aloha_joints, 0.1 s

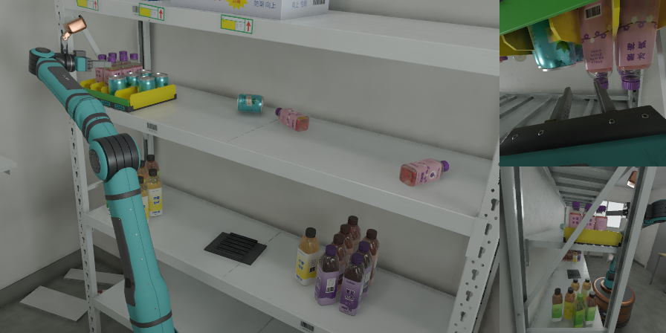R joints -62 15 62 -84 94 72, 590 536 649, 86 -49 -11, 49 87 -9, 41. Base. Camera -874 -625 1043, 85 33 -40, 38 -92 5
[-1.090, 0.268, 1.074, -1.469, 1.634, 1.260, 0.37, 0.000, 0.000, 0.000]

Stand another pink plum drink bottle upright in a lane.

[-1.043, 0.250, 1.086, -1.443, 1.691, 1.126, 0.37, 0.000, 0.000, 0.000]
